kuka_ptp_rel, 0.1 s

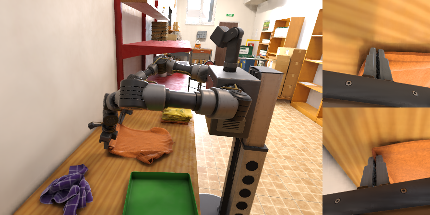R joints 99 19 -121 81 -46 3 65, 663 -146 853, 28 20 -94, -96 3 -28, 4. L joints 99 20 -121 83 -47 4 -22, 643 143 847, 24 -21 -95, 1 -98 21, 3. Torso joints 685. Base. Camera 270 978 1414, 10 -93 -36, -99 -12 4

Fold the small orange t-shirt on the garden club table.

R: PTP_REL {A1 -1.14, A2 -0.61, A3 -0.18, A4 -2.13, A5 1.00, A6 -0.23, A7 -1.12}
R: GRIP(0.5)
L: PTP_REL {A1 -0.87, A2 -0.63, A3 -0.17, A4 -1.86, A5 0.62, A6 -0.01, A7 -0.71}
L: GRIP(0.0)
